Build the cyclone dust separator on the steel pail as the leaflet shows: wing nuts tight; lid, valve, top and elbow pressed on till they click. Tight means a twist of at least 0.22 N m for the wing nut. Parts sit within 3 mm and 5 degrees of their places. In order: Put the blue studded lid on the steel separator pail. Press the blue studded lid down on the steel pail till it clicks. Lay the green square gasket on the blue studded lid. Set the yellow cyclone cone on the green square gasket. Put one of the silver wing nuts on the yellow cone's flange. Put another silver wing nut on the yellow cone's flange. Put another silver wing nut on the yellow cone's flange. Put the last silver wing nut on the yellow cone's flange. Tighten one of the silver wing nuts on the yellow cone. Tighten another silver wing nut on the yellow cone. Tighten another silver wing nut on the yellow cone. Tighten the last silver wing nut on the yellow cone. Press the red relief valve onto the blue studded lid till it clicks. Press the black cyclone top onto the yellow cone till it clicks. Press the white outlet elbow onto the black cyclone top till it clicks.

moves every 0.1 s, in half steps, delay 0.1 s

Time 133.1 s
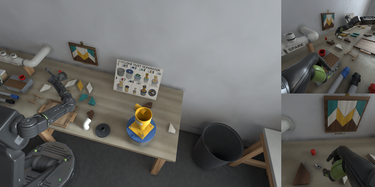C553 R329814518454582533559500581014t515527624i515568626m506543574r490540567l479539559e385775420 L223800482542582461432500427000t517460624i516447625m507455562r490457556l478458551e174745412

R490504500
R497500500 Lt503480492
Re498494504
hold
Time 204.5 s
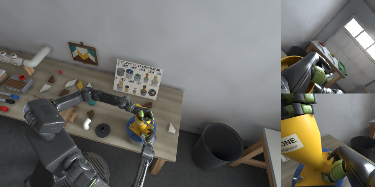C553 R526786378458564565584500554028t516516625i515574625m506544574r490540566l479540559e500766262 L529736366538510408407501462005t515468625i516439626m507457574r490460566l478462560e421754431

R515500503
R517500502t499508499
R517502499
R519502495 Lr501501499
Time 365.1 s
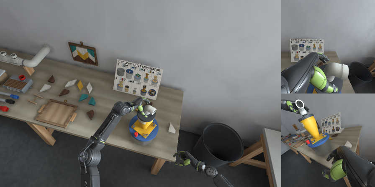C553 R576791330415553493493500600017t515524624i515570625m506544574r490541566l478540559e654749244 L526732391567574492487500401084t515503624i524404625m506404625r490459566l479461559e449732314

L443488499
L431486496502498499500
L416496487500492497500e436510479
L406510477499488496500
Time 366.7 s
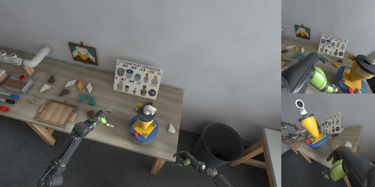C553 R576791330415553493493501600017t515524624i515570625m506544574r490541566l478540559e654749244 L470744378573567515520500402084t515503624i524404625m506404625r490459566l479461559e404746287

hold
hold
hold
hold
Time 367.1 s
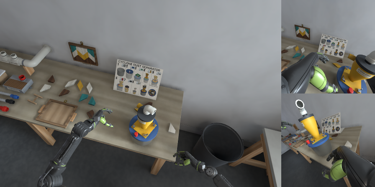C553 R576791330415553493493500600017t515524624i515570625m506544574r490541566l478540559e654749244 L470744378573567515520500402084t515503624i524404625m506404625r490459566l479461559e404746287

hold
hold
hold
hold
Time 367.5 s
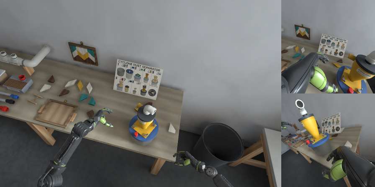C553 R576791330415553493493500600017t515524624i515570625m506544574r490541566l478540559e654749244 L470744378573567515520500402084t515503624i524404625m506404625r490459566l479461559e404746287

done
